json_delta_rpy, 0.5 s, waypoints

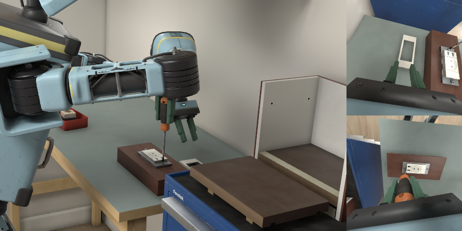R 429 -52 205, 1 1 -100, -47 88 0, 33. L 561 77 86, 12 -63 -77, -98 -18 0, 30. Base. Camera -88 -1563 728, 32 90 -31, 95 -32 5

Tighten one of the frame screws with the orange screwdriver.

{"right": {"position": {"x": -0.2, "y": 2.5, "z": -3.1}, "rotation": {"roll": -0.2, "pitch": 0.1, "yaw": -64.9}, "grip": 0.00}, "left": {"position": {"x": 0.3, "y": -0.1, "z": -0.7}}}
